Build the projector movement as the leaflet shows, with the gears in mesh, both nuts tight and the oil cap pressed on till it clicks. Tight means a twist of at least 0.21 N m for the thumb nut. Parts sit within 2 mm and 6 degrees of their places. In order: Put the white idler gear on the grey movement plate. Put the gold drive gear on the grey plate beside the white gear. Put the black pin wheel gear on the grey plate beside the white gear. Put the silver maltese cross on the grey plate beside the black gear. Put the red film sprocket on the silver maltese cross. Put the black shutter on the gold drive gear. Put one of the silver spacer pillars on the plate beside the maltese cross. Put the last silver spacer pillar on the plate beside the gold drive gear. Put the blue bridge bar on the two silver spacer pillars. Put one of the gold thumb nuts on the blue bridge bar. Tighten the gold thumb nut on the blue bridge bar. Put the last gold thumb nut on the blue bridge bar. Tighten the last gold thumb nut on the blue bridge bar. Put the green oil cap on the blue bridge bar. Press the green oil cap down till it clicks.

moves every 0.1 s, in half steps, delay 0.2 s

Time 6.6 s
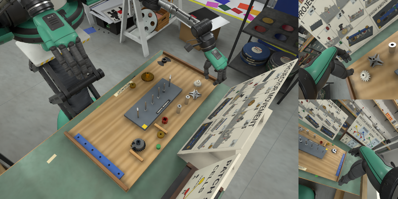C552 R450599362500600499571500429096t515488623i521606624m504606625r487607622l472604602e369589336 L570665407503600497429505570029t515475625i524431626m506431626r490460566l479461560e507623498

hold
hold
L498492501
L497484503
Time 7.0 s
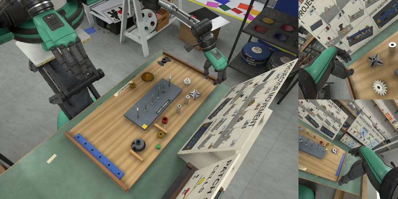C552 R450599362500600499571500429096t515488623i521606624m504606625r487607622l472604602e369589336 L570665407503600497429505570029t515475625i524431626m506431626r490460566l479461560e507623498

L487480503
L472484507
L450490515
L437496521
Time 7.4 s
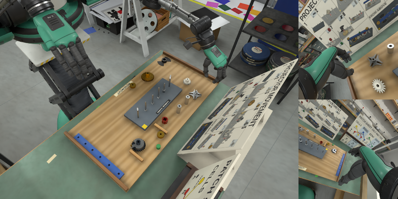C552 R450599362500600500571500429096t515488623i521606624m504606625r487607622l472604602e369589336 L568662407503600496429505570029t515475625i524431626m506431626r490460566l479461560e507622499

L441506520
L456512513
L477510506
hold
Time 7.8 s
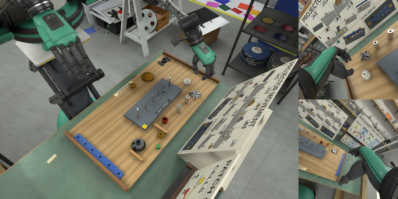C552 R450599362500600500571500429096t515488623i521606624m504606625r487607622l472604602e369589336 L556662411504600496429505570029t515475625i524431626m506431626r490460566l479461560e506621508

hold
hold
hold
hold
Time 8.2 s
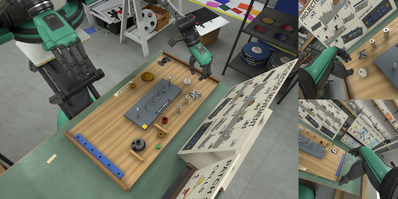C552 R450599362500600499571500429096t515488623i521606624m504606625r487607622l472604602e369589336 L555663411503600497429505570029t515475625i524431626m506431626r490460566l479461560e505621510

hold
L490496503500494500500
L477492506500488500500
L465492508500484500500
L461496509500480500500
L465504508500482500500
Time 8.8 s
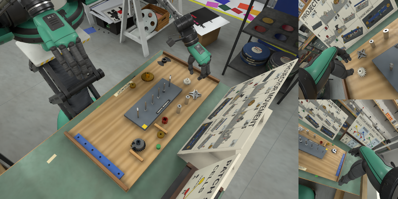C552 R450599362500600500571500429096t515488623i521606624m504606625r487607622l472604602e369589336 L552662412503600497426505567029t515475625i524431626m506431626r490460566l479461560e505621511

L475508505500488500500
L487506503500494500500
hold
hold
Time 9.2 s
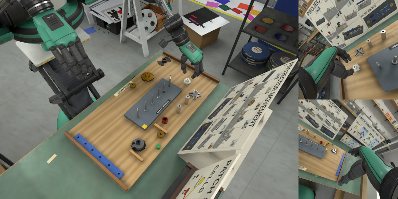C552 R450599362500600499571500429096t515488623i521606624m504606625r487607622l472604602e369589336 L546663413504600496419505558029t515475625i524431626m506431626r490460566l479461560e504621513

hold
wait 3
L499512498
L499526498501500502500
L498534501
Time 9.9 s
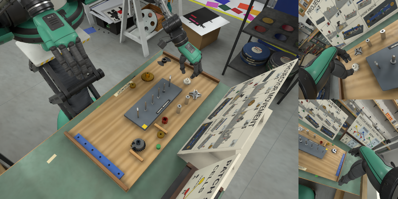C552 R450599362500600499571500429096t515488623i521606624m504606625r487607622l472604602e369589336 L545663414504600497418505557029t515475625i524431626m506431626r490460566l479461560e504621513

L498532501
L498526501
L500518500
L500510500
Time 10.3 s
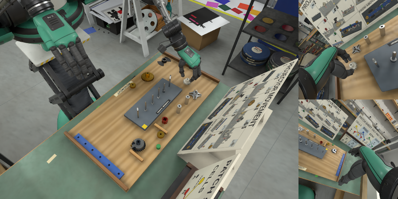C552 R450599362500600499571500429096t515488623i521606624m504606625r487607622l472604602e369589336 L545669414503600497418504557029t515475625i524431626m506431626r490460566l479461560e503623513

hold
hold
hold
Lt500494500i500506500m500506500
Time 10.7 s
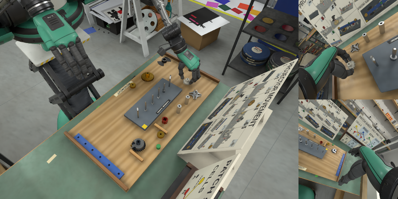C552 R450599362500600499571500429096t515488623i521606624m504606625r487607622l472604602e369589336 L545672414503600497418504557029t515475625i524431626m506431626r490460566l479461560e503624512

hold
Lt500494500i500506500m500506500
Lt500495500i500506500m500506500
Lt500495500i500506500m500506500
Lt500495500i500506500m500507500
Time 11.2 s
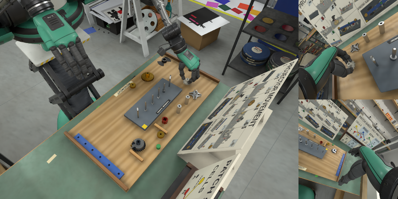C552 R450599362500600499571500429096t515488623i521606624m504606625r487607622l472604602e369589336 L545672414503600497418504557016t515469625i524438626m506438626r490460566l479461560e503624513

Lt500498499i500502499m500502499
Lt500493498i499503499m500503498r500500499l500500499
Lt501488496i499504498m500504497r500500497l501500497
Lt501486495i499505498m499505497
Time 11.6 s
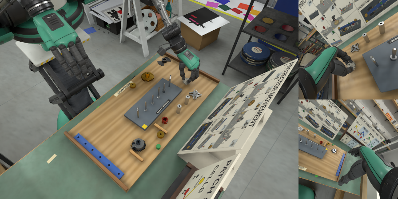C552 R450599362500600499571500429096t515488623i521606624m504606625r487607622l472604602e369589336 L545672414503600497418504557011t515468625i524442626m506442626r490460566l479461560e503624512

Lt501487496r500500497l501499497
Li499506498m499506498r500500497l501500497
Li499506498m500506498r500500497
Lr500500497l500500498
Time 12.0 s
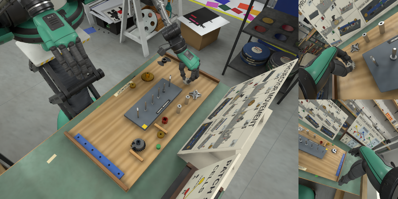C552 R450599362500600499571500429096t515488623i521606624m504606625r487607622l472604602e369589336 L545672414503600497418504557007t516465624i524442625m506442625r490460563l479461556e503624513

hold
L500496500r500499497l500499498
L500490500
L500482500
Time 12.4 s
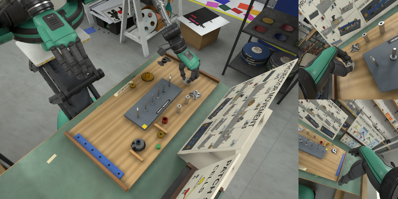C552 R450599362500600499571500429096t515488623i521606624m504606625r487607622l472604602e369589336 L545672414503600497418504557007t516465624i524443625m506443625r490460560l479461554e503624513

L500474500t499489497r500499498l500499499
L497462497
L493446495e511482494
L484430487r499499499l500499499
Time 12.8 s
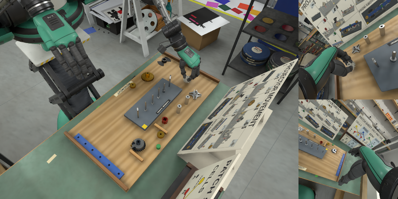C552 R450599362500600499571500429096t515488623i521606624m504606625r487607622l472604602e369589336 L545668414503600497418504557007t516465624i524443625m506443625r490459557l479459552e503623513

L471418477502502499500
L453424461502504499500
L436440447501506502500
L425462437501506502500
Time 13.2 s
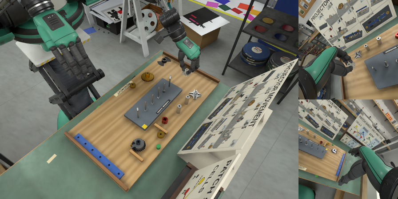C552 R450599362500600499571500429096t515488623i521606624m504606625r487607622l472604602e369590336 L540653410504600497419505558006t516465624i524443625m506443625r490458556l478458551e506620510

L420480434500506500500
L417494434500506500500
L417502434500506500500e499516426
L419510437500506500500
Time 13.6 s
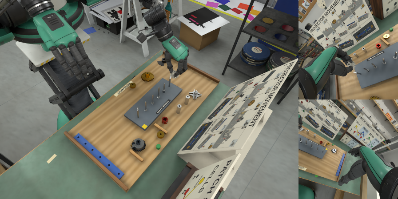C552 R450599362500600499571500429096t515488623i521606624m504606625r487607622l472604602e369590336 L525646397504600497421504561006t516465624i524443625m506443625r490458556l478458551e508623497

L427518443
L443526453498504501500
L465528470
L483524486500502500500
